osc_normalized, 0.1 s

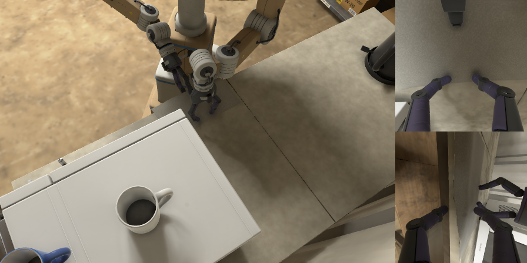R 286 60 882, 63 62 -47, 33 33 88, 50, tips 0 -34 146, 0 33 147. L 368 144 896, 13 12 -98, -71 71 0, 39, tips 0 29 145, 0 -27 145. Camera 892 197 1837, -43 -6 -90, -24 97 5

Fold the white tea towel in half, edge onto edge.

[0.000, 0.000, 0.000, 0.000, 0.000, 0.000, 0.20, 0.000, 0.000, 0.000, 0.000, 0.000, 0.000, 0.000, 0.000, 0.000, 0.000, 0.000, 0.000, 0.21, 0.000, 0.000, 0.000, 0.000, 0.000, 0.000]
